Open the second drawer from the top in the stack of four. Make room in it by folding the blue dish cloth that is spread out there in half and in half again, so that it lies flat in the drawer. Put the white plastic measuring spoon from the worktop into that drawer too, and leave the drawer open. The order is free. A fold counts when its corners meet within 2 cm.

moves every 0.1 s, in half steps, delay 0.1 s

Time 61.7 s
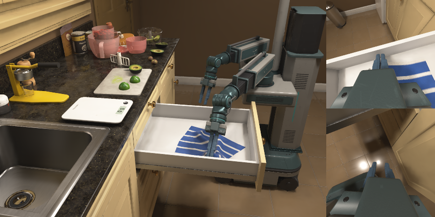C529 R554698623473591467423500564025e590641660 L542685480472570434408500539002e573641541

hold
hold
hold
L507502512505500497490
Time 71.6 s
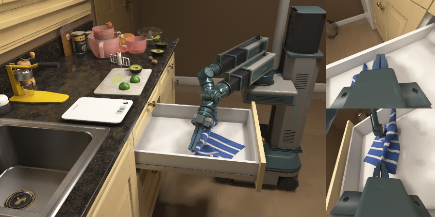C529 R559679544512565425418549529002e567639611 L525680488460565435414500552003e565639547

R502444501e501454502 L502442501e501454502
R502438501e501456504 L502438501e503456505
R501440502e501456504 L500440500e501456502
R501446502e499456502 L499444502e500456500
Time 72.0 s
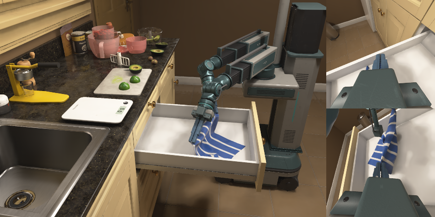C529 R559669544512564424418550529002e567629612 L525669487460564434414500552003e566629548

R502444501e500456500 L499442502e500456500
R502446501e500456500 L502444501e500456500
R501448502e500456500 L502446501e501456498
R501446502e500456500 L500444500e500456500
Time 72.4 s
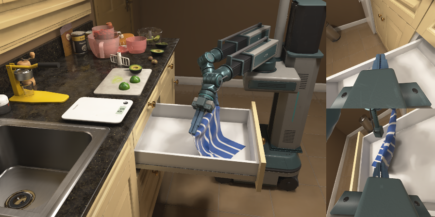C529 R559659544512563424418550528002e567619612 L525659488460563434414500552003e566619548

R502446501e500454500 L500446500e498454499
R501444502e500456500 L502444501e500456500
R501446502e500456500 L502444501e500456500
R501446502e500456500 L501444502e500456500
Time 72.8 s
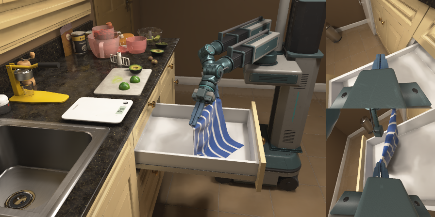C529 R559649544512563424418550528002e567609612 L525649487460563434414500552003e566609548

R502446501e500456500 L499444502e500456500
R502450501e501456498 L500448500e499456498
R501458502e500454494 L502456501e495454494
R501470502e499468496 L502470501e497468495
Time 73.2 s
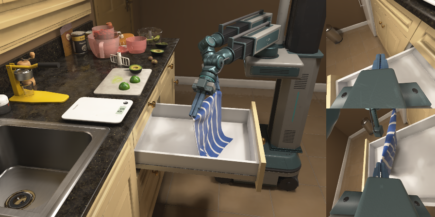C529 R559639544512564424418550529002e567599612 L525639487460563434414500552003e566599548

R501484502e499486498 L501484502e499486498
hold
hold
L500496500
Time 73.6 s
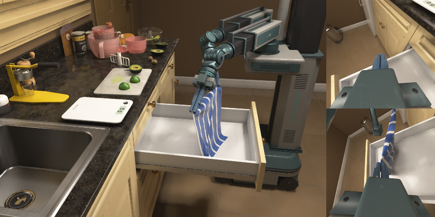C529 R559636544512565425418549529002e567595611 L525636488461565435414500552003e565595547

hold
hold
hold
hold
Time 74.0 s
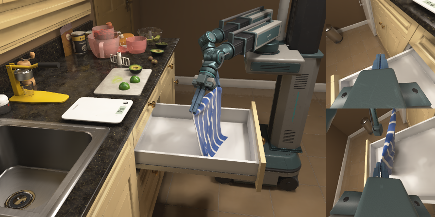C529 R559636544512565425418549529002e567595611 L525636487461565435414500552003e565595547

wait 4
R502498501
R502508501e499510498 L501506502e500510500
R501524502e500526500 L501522502e500526500
R499538502e498540499 L500538500e499540498
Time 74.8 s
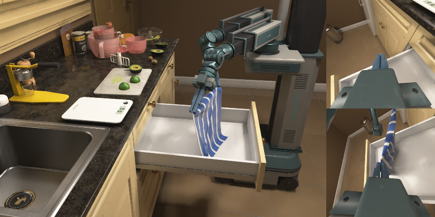C529 R559636544512565425418549529002e567596611 L525636487461565435414500552003e565596547

R499542502e499544498 L500542500e499544498
R501540502e500542500 L502538501e500542500
R501526502e500530500 L501524502e500530500
hold
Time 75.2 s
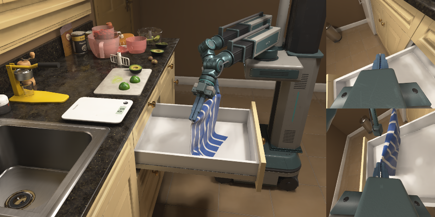C529 R559646544512565425418549529002e567605611 L525645487460565435414500552003e565605547

hold
hold
hold
hold
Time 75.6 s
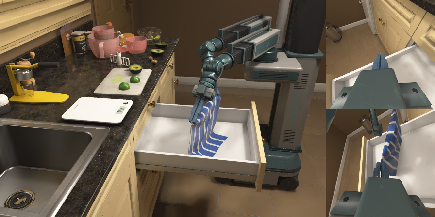C529 R559647544512565425418549529002e567606611 L525647488460565435414500552003e565606547

R492498506501500502500 L487498509501500502500
R482500513501498504500 L472500517503498503500
R470502518502496507500 L457500527507498506500
R462502522502496509500 L447500532507498506500
R458502523502498509500 L442502535507496506500
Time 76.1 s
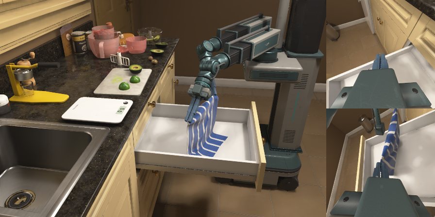C529 R555648546511566426416547529002e564606612 L520647491460566436414496551003e561606549

R459502526502498509500 L439502537508496507500
R460504524504496509500 L439502537508498507500
R460504524504496509500 L444502536507498504500
R468502518502498507500 L454500528505498504500
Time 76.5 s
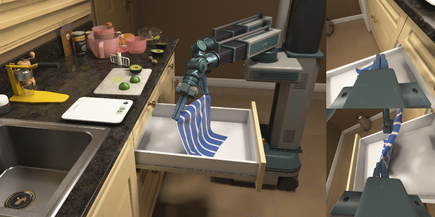C529 R546649551508568427413540527002e558606615 L507649498458567439413490548003e551606553

R479500515501500504500 L470498518
R491498508 L486496511
R499496504499500502500 L494496505
L499496502
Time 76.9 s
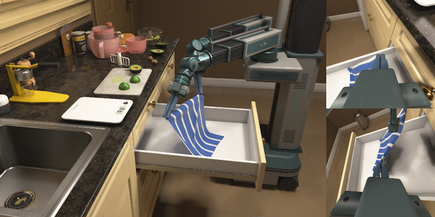C529 R541649553507569428411537527002e554606617 L500649502458568440412488547003e544606555

hold
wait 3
R503496503
hold
hold
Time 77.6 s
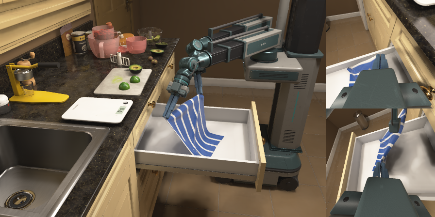C529 R541649553506569428411537527002e554606617 L499649502458569440413488547003e544606555

hold
R514494494499500498500 L515494492499502502500
R530492484497502495500 L532492482501506504500
R547488474496502493500 L550488471500508506500
R555486470495504490500 L561488463500510508500
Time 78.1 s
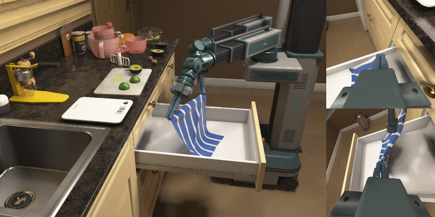C529 R545649551507568427412539527002e556606616 L504649499455568442414486549003e548606553

R559486467495504490500 L566486461498510508500
R559484467494504492500 L567486461496508505500
R560484465492502491500 L566488461497508503500
R558484467494502492500 L566488461497506503500
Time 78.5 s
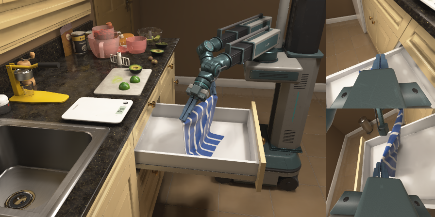C529 R557646544509564424416546528002e566606612 L517647491449565444418483555003e563606546

R558486467494504492500 L564488460493506502500
R557486469493504494500 L561488463492504500500
R545488475495504496500 L550490471494502498500
R532490482 L535492479494500498500
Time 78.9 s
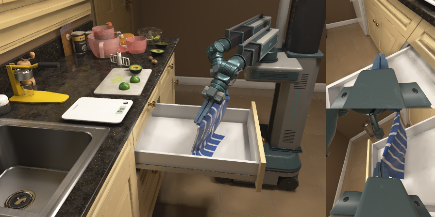C529 R569644536511560421419551528002e575606608 L530646483446563444421484559003e576606540

R517492492498502499500 L517494490
L507494498498500499500
hold
hold
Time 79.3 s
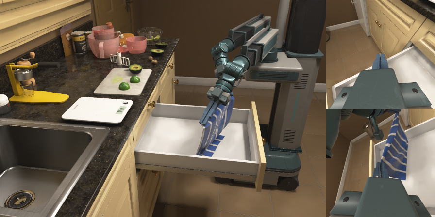C529 R572643535510559420420552529002e579606606 L534645481446562443421486559003e580606538

hold
hold
hold
L500496500
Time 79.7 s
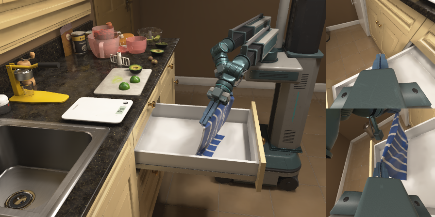C529 R572643535510559420420552529002e579606606 L534645481446562443421486559003e580606538

hold
R501492502 L500490500
R501478502e500480500 L501476502e500480500
R501460502e500466500 L501458502e500466500
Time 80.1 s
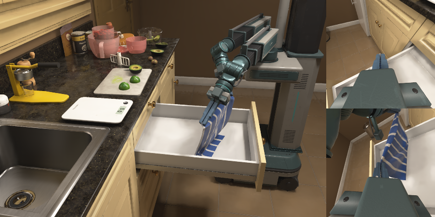C529 R572643535510559420420552529002e579606606 L533645481446562443421486559003e580606538

R501446502e499456502 L499446502e500456500
R501442502e499454502 L500442500e500454500
R501448502e500456500 L500448500e501456498
R501460502e499462498 L502460501e499462498
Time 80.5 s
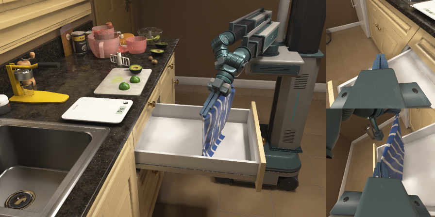C529 R572633535510559420420552529002e579597607 L533635481446561442421486559003e580597538

R502478501e499480498 L499476502e499480498
hold
L500496500
L502496501
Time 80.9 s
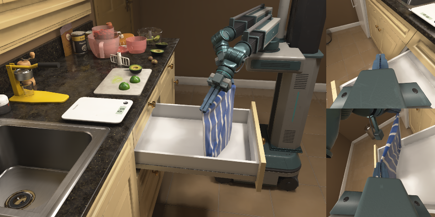C529 R572629535510559420420552529002e579592606 L533631481446562443421486559003e579592538

hold
hold
hold
hold
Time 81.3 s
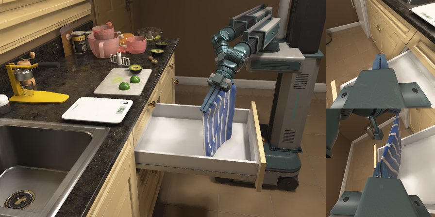C529 R572629535510559420420552529002e579592606 L533631481446562443421486559003e580592538

hold
hold
hold
hold
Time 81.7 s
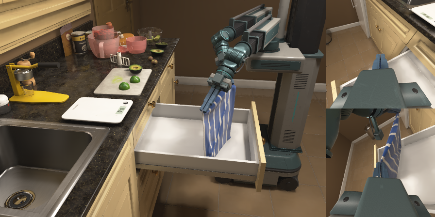C529 R572629535510559420420552529002e579592606 L534631481446562443421486559003e580592538

hold
hold
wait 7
R501494502 L499492502
R501486502e500492500 L499484502e500492500
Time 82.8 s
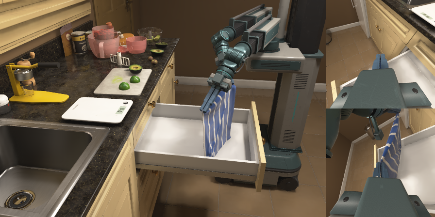C529 R572629535510559420420552529002e579592606 L533631481446562443421486559003e580592538

R501478502e500482500 L502476501e501482498
R501476502e498480499 L502474501e501480498
R501484502
hold
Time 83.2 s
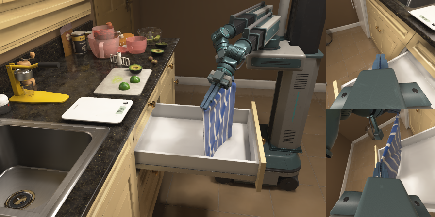C529 R572626535510559420420552529002e579589606 L534628481446562443421486559003e580589538

hold
hold
hold
hold
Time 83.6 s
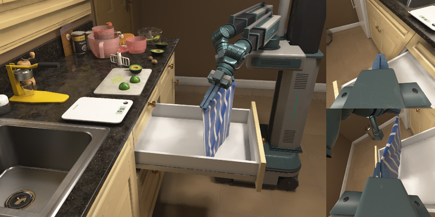C529 R572626535510559420420552529002e579589606 L533628481446562443421486559003e580589538

hold
R501494502 L501490502
R501486502e498488499 L501482502e500488500
R501476502e498480499 L501474502e500480500
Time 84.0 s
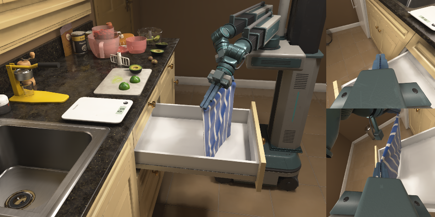C529 R572626535510559420420552529002e579588606 L533628481446562443421486559003e580588538

R501474502e500480500 L499472502e501480498
hold
L501490502
hold
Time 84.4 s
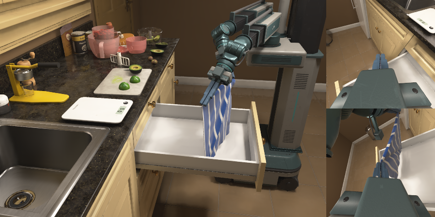C529 R572622535510559420420552529002e579585606 L533624481447563443421486559002e579585538

hold
hold
hold
hold
hold
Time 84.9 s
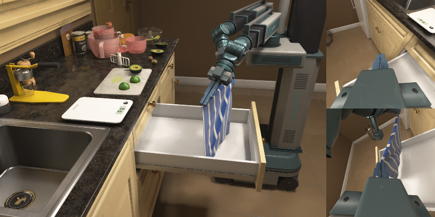C529 R572622535510559420420552529002e579585606 L533625481447562443421486559002e579585538

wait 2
L501494502
R501506502e500512500 L501502502e501512498
R501522502e500528500 L501518502e500528500
R501536502e501540498 L501534502e501540498
R501538502e500542500 L502536501e501542498
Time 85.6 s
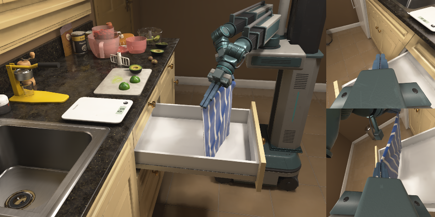C529 R572626535510559420420552529002e579587606 L533628481446562443421486559002e579587538

R501530502e500534500 L502528501e501534498
Re500516500 Le501516498
hold
hold
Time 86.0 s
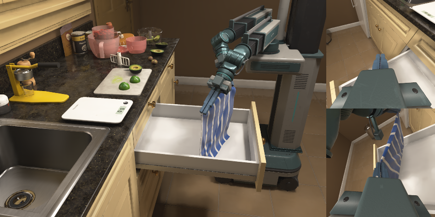C529 R572631535510559420420552529002e579594606 L534633481446562443421486559002e580594538

L499496502
hold
hold
hold
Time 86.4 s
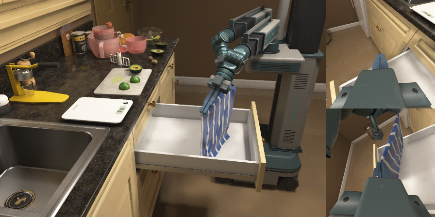C529 R572631535510559420420552529002e579594606 L533633481446562443421486559002e580594538

hold
hold
hold
hold
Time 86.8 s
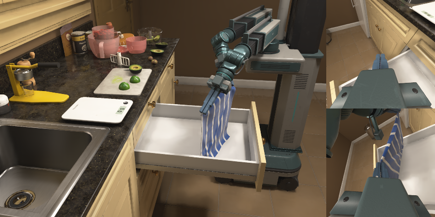C529 R572631535510559420420552529002e579594606 L533633481446562443421486559002e580594538

hold
hold
hold
hold
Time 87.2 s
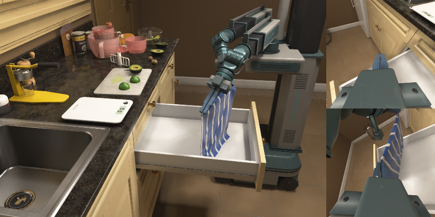C529 R572631535510559420420552529002e579594606 L533633481446562443421486559002e580594538

R501498502 L501498502
R497508512504500499500 L497504512503500497500
R491518522513500499500 L489512522508502494500
R484528535518500501500 L484520533513502491500
